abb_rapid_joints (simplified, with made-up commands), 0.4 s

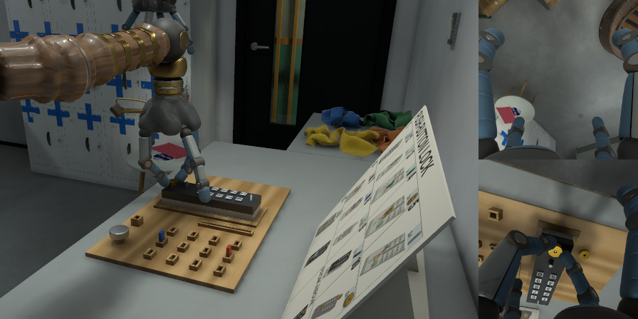R joints 22 72 -88 97 71 -95 29, 652 20 63, 2 -2 -100, 70 71 0, 14, tips 0 -17 177, 115 0 177, -1 16 177, -116 0 177. L joints -20 97 80 118 -101 -95 -9, 489 544 284, 0 0 -100, 0 -100 0, 195, tips 0 110 179, 110 0 179, 0 -110 179, -110 0 179. Torso joints 305. Camera 839 -767 402, -5 94 -34, 100 7 3
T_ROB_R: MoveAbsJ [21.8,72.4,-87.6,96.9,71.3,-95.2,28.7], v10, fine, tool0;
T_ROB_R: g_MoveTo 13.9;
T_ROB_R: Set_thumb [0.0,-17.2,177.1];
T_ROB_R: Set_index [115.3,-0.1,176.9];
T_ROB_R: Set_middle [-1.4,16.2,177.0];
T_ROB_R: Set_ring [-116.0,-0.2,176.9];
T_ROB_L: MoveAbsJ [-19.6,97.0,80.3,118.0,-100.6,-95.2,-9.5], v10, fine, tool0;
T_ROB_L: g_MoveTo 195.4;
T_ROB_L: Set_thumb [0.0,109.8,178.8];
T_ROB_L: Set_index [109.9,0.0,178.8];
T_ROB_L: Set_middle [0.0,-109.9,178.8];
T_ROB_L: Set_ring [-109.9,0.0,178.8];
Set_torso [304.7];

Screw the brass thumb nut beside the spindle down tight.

T_ROB_R: MoveAbsJ [22.0,72.5,-87.6,96.7,71.0,-95.1,28.6], v20, fine, tool0;
T_ROB_R: g_MoveTo 17.6;
T_ROB_R: Set_thumb [0.0,-19.7,177.2];
T_ROB_R: Set_index [116.1,0.0,176.7];
T_ROB_R: Set_middle [-1.9,17.6,177.3];
T_ROB_R: Set_ring [-115.9,-0.2,176.9];
